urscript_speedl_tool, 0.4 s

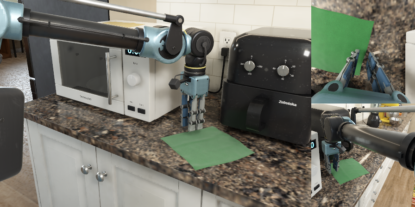R 115 396 869, -1 100 0, -44 0 90, 30. Camera 434, 0 36 93, 100 0 0

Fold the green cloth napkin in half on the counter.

speedl(in_tool([0.003, 0.000, 0.023, 0.00, 0.00, 0.02]), a=5)
rq_move(192)
